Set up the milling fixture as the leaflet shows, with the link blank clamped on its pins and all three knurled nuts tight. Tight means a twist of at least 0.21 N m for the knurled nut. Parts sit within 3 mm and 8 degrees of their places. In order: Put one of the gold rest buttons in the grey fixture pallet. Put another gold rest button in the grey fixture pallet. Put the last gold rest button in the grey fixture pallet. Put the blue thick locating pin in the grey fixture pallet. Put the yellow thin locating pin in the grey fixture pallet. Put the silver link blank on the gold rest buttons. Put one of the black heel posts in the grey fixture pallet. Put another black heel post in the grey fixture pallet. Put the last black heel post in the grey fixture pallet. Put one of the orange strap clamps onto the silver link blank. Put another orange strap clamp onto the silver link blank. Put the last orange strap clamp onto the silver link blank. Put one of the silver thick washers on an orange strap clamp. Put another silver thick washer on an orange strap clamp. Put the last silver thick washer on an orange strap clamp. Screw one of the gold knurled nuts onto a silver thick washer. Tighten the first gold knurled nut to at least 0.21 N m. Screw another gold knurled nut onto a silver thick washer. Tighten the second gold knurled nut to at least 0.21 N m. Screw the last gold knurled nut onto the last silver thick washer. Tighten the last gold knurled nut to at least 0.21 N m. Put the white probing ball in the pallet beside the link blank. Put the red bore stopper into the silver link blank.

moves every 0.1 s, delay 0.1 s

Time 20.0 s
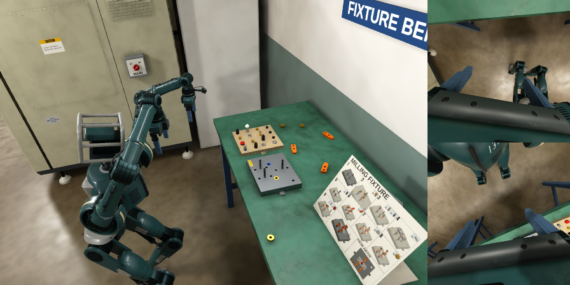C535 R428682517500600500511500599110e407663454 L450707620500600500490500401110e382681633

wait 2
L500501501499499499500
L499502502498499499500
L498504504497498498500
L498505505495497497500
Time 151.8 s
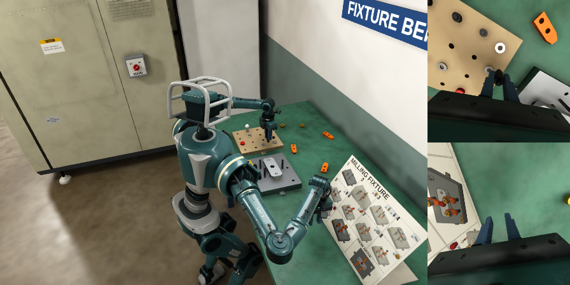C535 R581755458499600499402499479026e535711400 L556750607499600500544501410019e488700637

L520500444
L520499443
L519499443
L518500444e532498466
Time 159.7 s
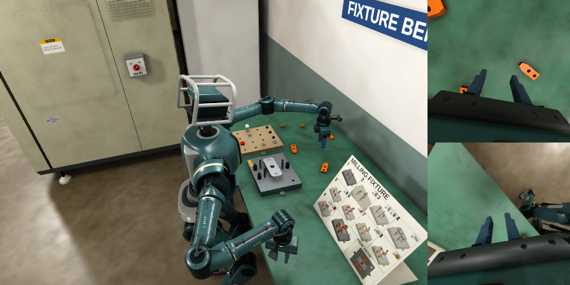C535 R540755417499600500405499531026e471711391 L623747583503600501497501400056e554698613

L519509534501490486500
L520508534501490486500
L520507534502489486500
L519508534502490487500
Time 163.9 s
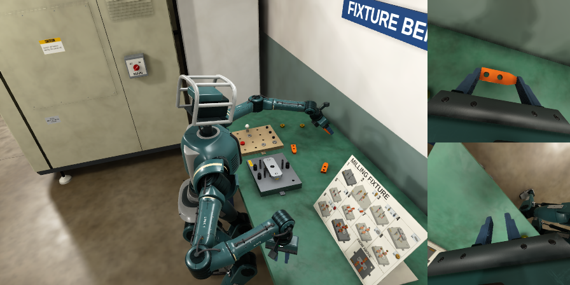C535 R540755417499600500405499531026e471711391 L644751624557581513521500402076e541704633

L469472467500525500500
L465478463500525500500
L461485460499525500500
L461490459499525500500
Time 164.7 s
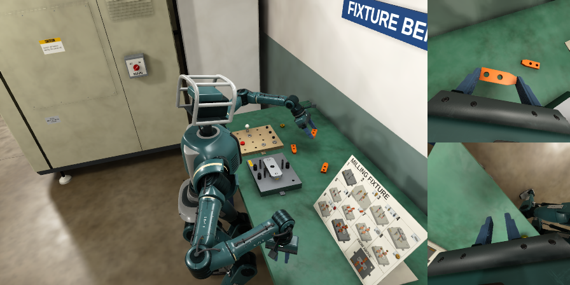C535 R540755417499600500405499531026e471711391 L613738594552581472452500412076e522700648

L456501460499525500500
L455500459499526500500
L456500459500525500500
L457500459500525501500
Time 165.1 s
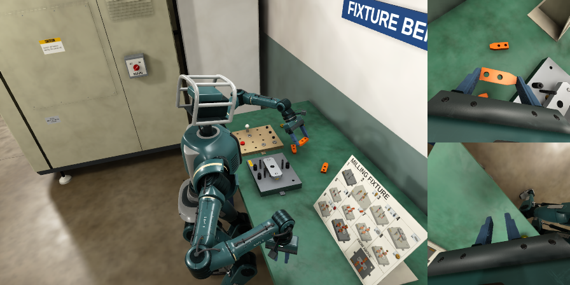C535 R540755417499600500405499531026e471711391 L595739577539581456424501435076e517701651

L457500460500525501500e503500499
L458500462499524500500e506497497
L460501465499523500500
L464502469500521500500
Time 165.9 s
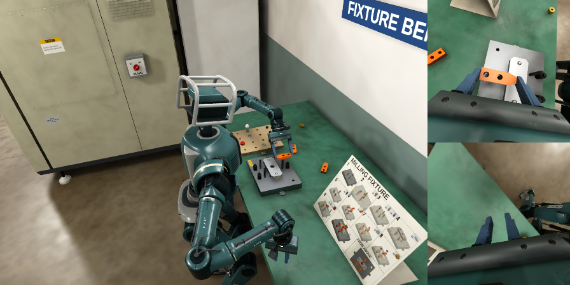C535 R540755417499600500405499531026e471712391 L566741553511581443402500481076e521702649

hold
hold
L500502501
L499505501499501500500
L499507501
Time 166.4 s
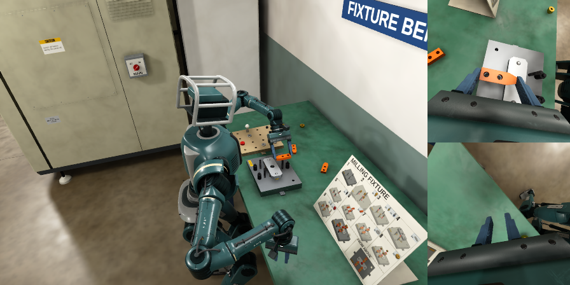C535 R540755417499600500405499531026e471711391 L566741553511581442402500481076e521702649

L499507500
L500504500
hold
L500500500
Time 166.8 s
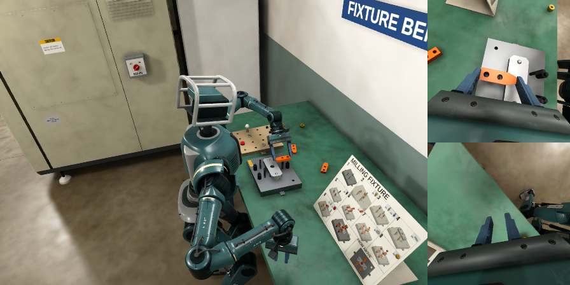C535 R540755417499600500405499531026e471711391 L566744553511580442402500482076e521703649

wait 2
L500499501
hold
L500500502
L500502501
L500503501
L500503501501500501500
hold
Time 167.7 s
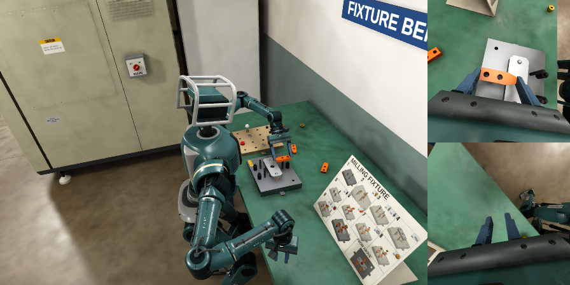C535 R540755417499600500405499531026e471711391 L566744553511580441402500482076e520703649

hold
L499497502
L498493503
L499495503
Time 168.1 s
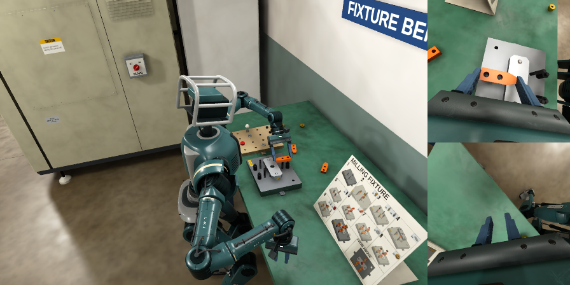C535 R540755417499600500405499531026e471712391 L566744553510581442402500482076e521704649

L500501501
hold
hold
hold
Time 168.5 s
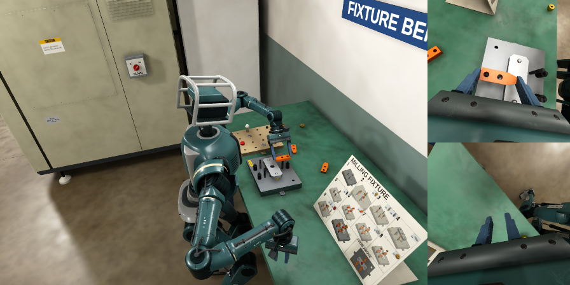C535 R540755417499600500405499531026e471711391 L566743554510581442402500482076e520703649

L500497500
L500494499
L500491499
L500491500
L500494500
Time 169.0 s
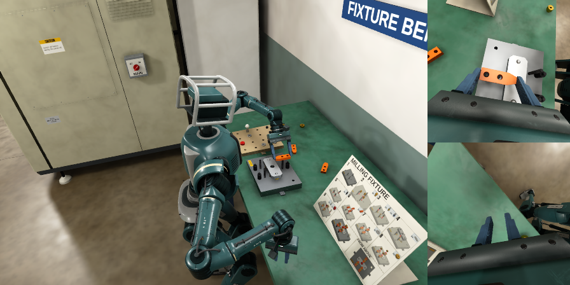C535 R540755417499600500405499531026e471712391 L566742553510581442402500482076e521703649

hold
L500499500
hold
L500500500
L500504499
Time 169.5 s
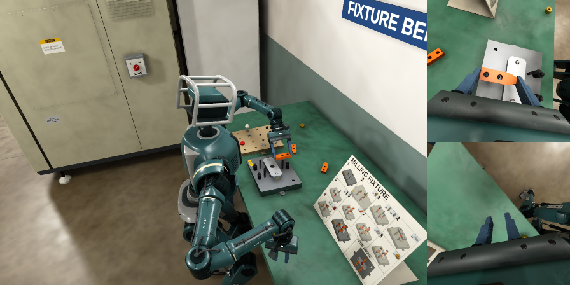C535 R540755417499600500405499531026e471711391 L566740553510581442402500482076e521702649

L500508499
L500509499
L500508500
L500505500
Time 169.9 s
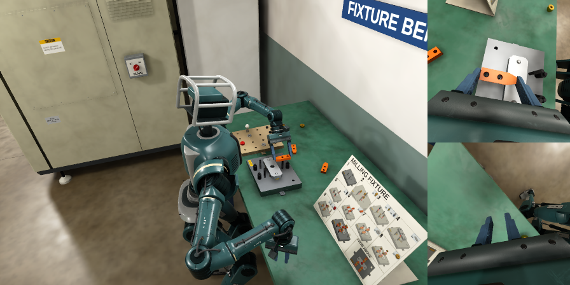C535 R540755417499600500405499531026e471711391 L566743553510581442402500482076e521703649

L500502500500499500500
hold
hold
L500501502
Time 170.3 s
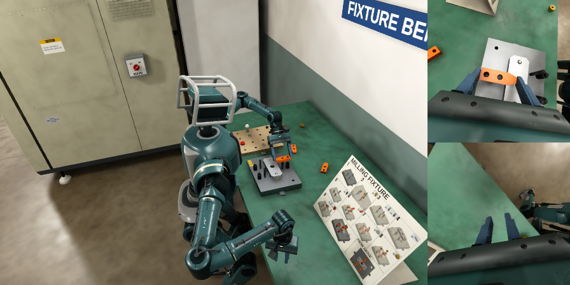C535 R540755417499600500405499531026e471711391 L566744553511581442402500481076e521704649

L500503503
L500507503
L499510502
L499512502501500500500
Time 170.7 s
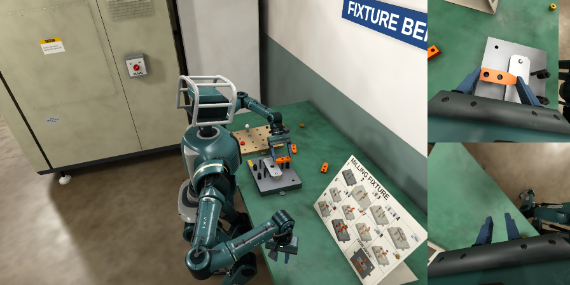C535 R540755417499600500405499531026e471711391 L566746553511580442402500481076e521704649

L499513502
L499511502
L499507502500500500514
L499504502500500500509
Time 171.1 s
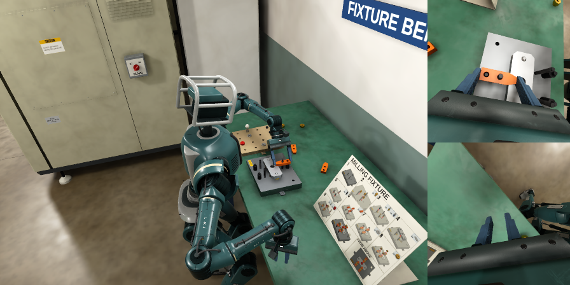C535 R540755417499600500405499531026e471712391 L566751553511581442402500481076e520706649

hold
hold
hold
hold
L501488500501499500500
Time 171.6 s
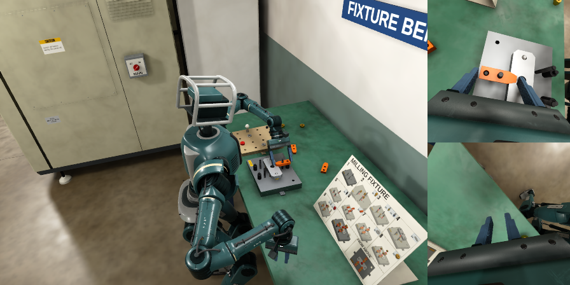C535 R540755417499600500405499531026e471711391 L566751553511581442402500481085e520706649

L503475501502495500500e503487499
L512469501505481502500e509481497
L522473502508467504460
L534483503509459505460
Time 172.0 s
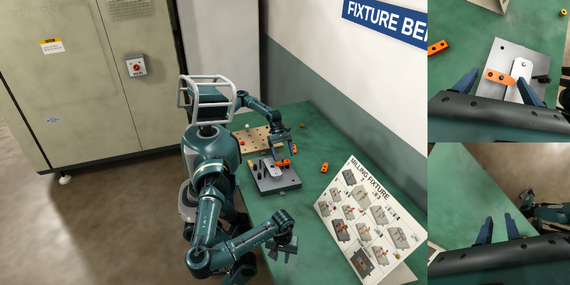C535 R540755418499600500405499531026e471711391 L569742554519584449407499464085e522702649

L543493505508458506460
L547499505507457507500
L546500505506457508500
L545500504505457509500e535487463
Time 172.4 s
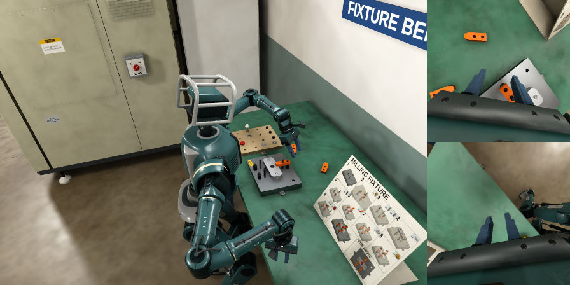C535 R540755418499600500405499531026e471711391 L586739555534591476444500417051e535697639

L544500504503458510500e531487462
L543499503502458511500
L541501503500458511500
L539505502499458510500
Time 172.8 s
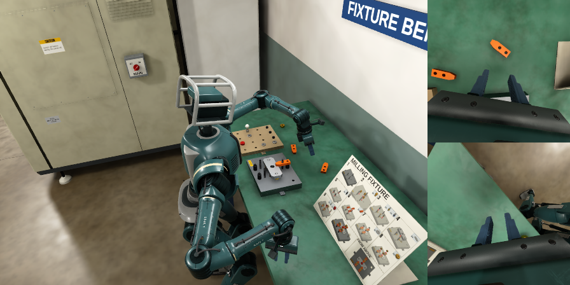C535 R540755417499600500405499531026e471711391 L605738556527596500501500400043e548692622

L538510501497458510500
L533520500495458509500
L525530499494458508500e512515466
L514539499493458507500e509519476
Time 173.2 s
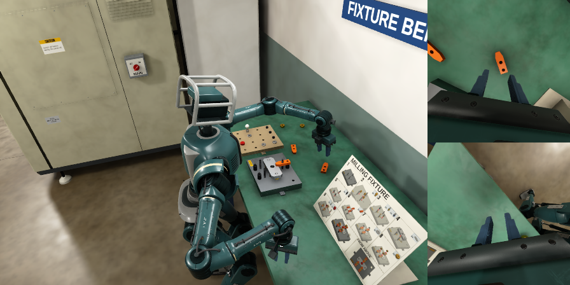C535 R540755417499600500405499531026e471711391 L619744557510599507558500418043e557694604

L505541498492461506500e503521488
L500537499494474504500
L499525500497487501500
L499514500499495500500
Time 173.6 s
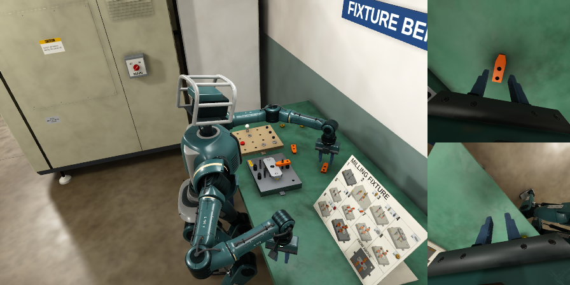C535 R540755417499600500405499531026e471711391 L621759556500600501588501453043e559702597

hold
hold
hold
L500507499499501500500
L501514497
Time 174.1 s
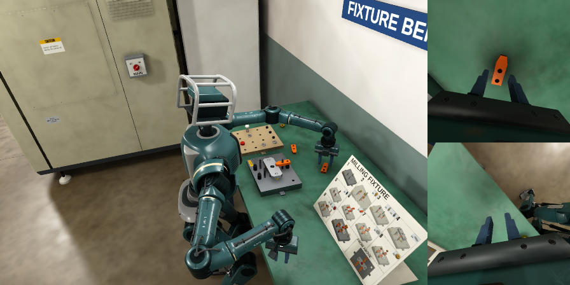C535 R540755417499600500405499531026e471711391 L621761556500600501589500455043e559704597

L501514498
L500509499
L500507500
L500507499
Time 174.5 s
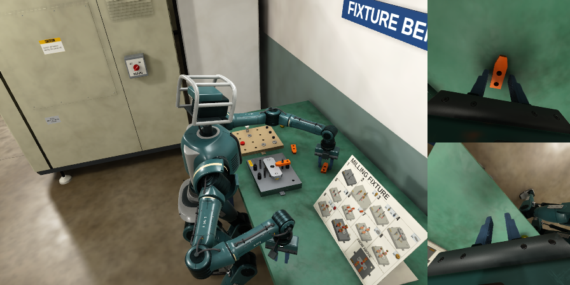C535 R540755417499600500405499531026e471711391 L621766555500600500589500454043e559706597

L500505499
L500502500
hold
L500500500500500500460
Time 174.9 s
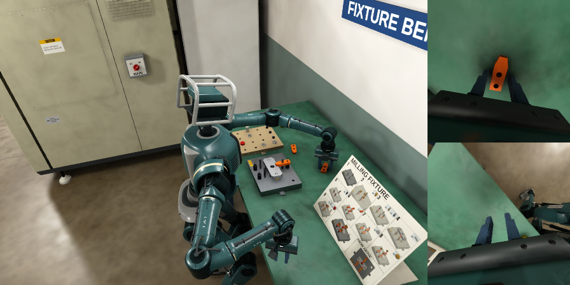C535 R540755417499600500405499531026e471711391 L621768555500600500589500454043e558707596

L500500500500500500460
L500500500500500500463
hold
hold
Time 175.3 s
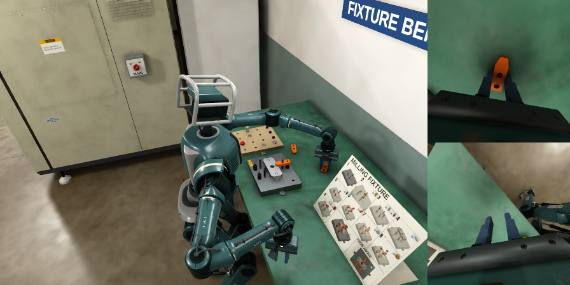C535 R540755417499600500405499531026e471711391 L621768555500600500589500454026e558707596

hold
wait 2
L499488500500502500500
L496474500500504500500
L491460498499509499500
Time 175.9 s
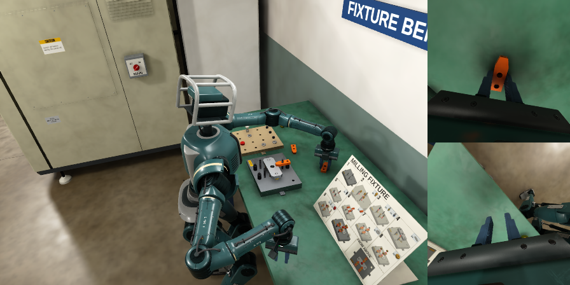C535 R540755417499600500405499531026e471711391 L621765555500600500588500453026e558707596

L484454496500512500500e498475516
L473454495500514500500
L462461493500515500500
L453471491500516500500
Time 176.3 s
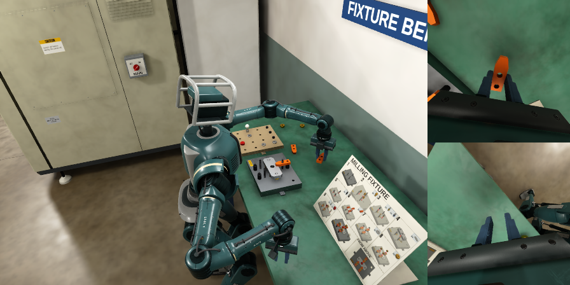C535 R540755417499600500405499531026e471711391 L612747553501600499579499438026e557698603

L449480490500515501500
L446488488500515501500
L446493487500515501500e493495514
L445496487500515501500
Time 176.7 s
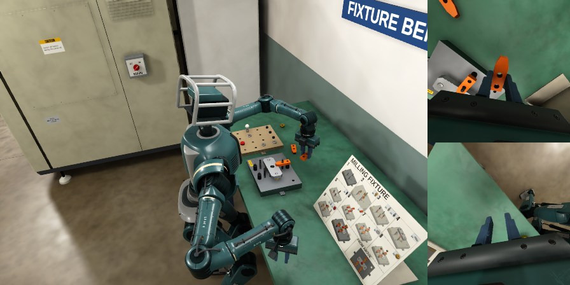C535 R540755417499600500405499531026e471711391 L591740550501600499563499423026e553695613

L444498488500515501500
L443500488500515501500
L444501488500515501500
L444502487500516501500
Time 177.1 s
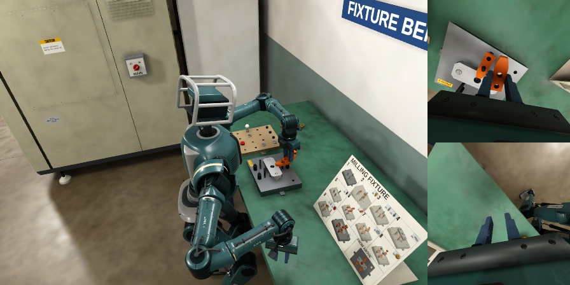C535 R540755417499600500405499531026e471711391 L568739545501600499545499411026e551694618

L446501488500515501500e503497493
L449501488500514500500e505497490
L454502489500513500500e506496488
L466505492500509501500
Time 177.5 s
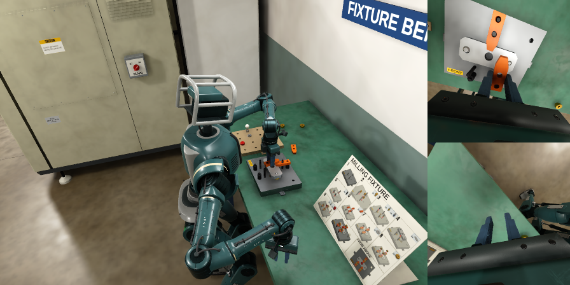C535 R540755417499600500405499531026e471711391 L546740541501600500525499403026e552694616

L478506494
L488505497500501501500
hold
hold
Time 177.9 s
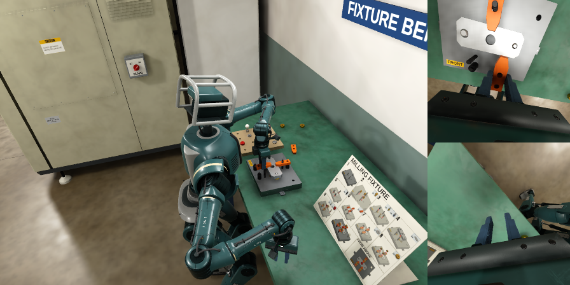C535 R540755417499600500405499531026e471711391 L538742539500600500519500402026e554694612

hold
L503500499
L504501498
L503502498
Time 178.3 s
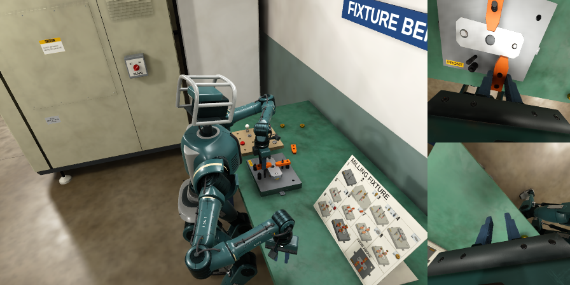C535 R540755417499600500405499531026e471711391 L539742539500600500519500402026e554694612

L501504499
L500507500
L499509500
hold
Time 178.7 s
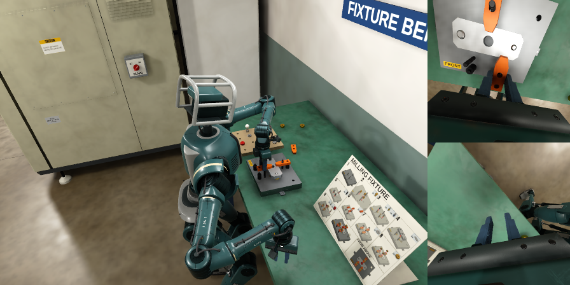C535 R540755417499600500405499531026e471711391 L539745539500600500519500402026e554695612

L500502499
hold
hold
L500505500
L500510500
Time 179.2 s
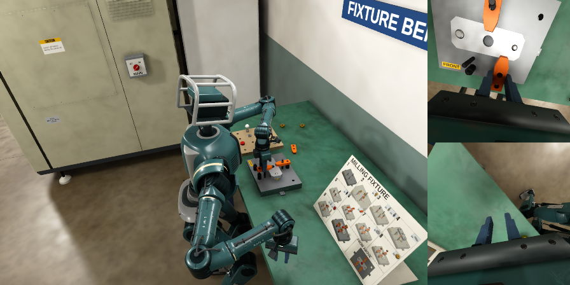C535 R540755417499600500405499531026e471711391 L539746539500600500519500402026e554696612

L500513500
L500511500
L500508500
L501505500500500500514
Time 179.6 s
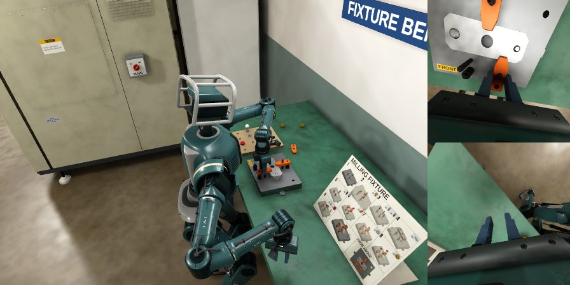C535 R540755417499600500405499531026e471711391 L539751539500600500519500402026e554699612

L500503500500500500509
L500501500
hold
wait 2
L500490500
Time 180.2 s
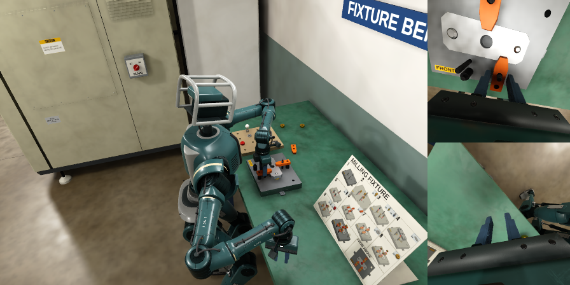C535 R540755417499600500405499531026e471711391 L539752539500600500519500402035e554700612

L499479501
L500471501
L500469500
L500473499
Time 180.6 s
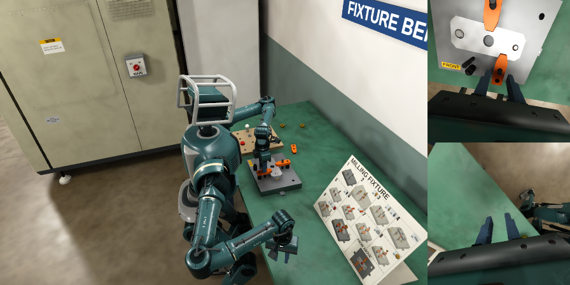C535 R540755417499600500405499531026e471711391 L539745539500600500519500402035e554696612

L500480499
L500490500
L501496500
hold
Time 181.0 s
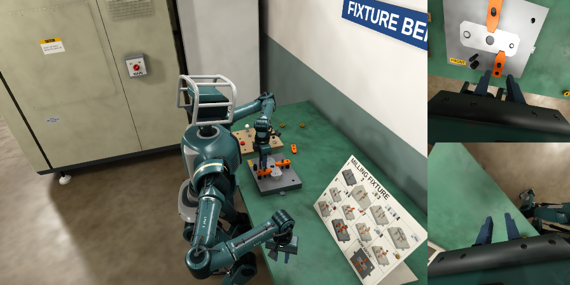C535 R540755417499600500405499531026e471711391 L539736539500600500519500402035e554691612

hold
B500500501
B500502509
B500504525
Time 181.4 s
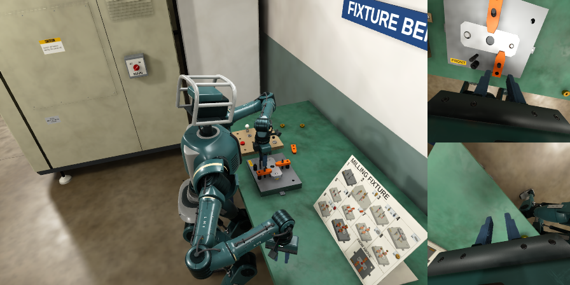C535 R540755418499600500405499531026e471711391 L539736539500600500520500402035e554691612

B500507542
B500509557
B499511566
B499512570
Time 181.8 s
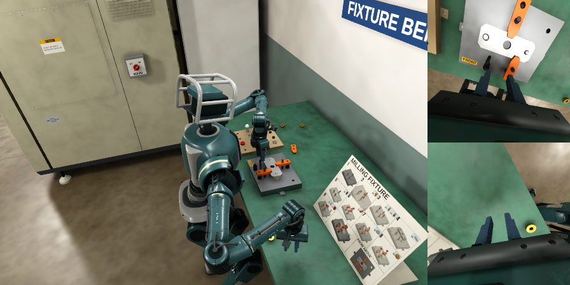C535 R554755431499600500402499518026e485711395 L537736550500600500532500405035e544691622

B499512568
B500510562
B500508551
B500505534
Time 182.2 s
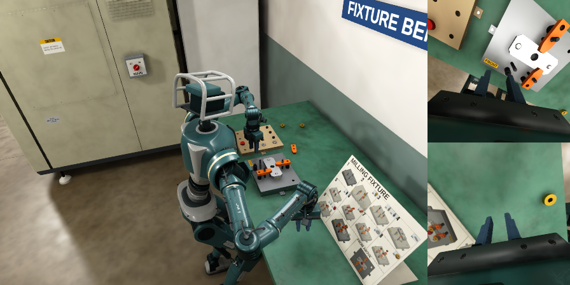C535 R569755453499600499400499499026e510711405 L530736567500600500550500413035e523691640

B500503517
hold
hold
hold
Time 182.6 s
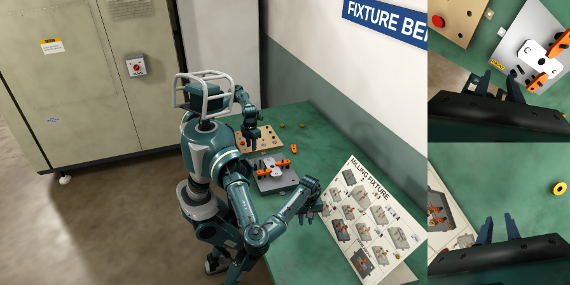C535 R572755458499600499400499495026e517711409 L528736571500600500553500415035e515691644

hold
L510504506500496500507
L522508512500491500500
L533513518500487500500
